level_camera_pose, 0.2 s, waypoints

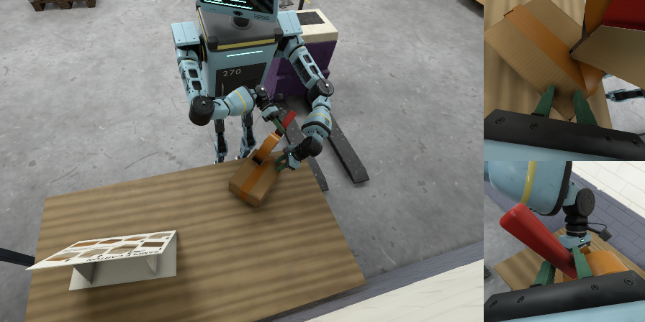R 244 862 728, 59 38 -71, -44 -58 -68, 31. L 233 995 611, -57 82 2, 4 0 100, 35. Base. Camera 1115, 5 84 53, 100 -5 0
R561715432559538429456442432031 L558749403443582502504500600035 B500500500

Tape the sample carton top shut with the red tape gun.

R561717431560540431454447429000 L558751403443582502502500600036
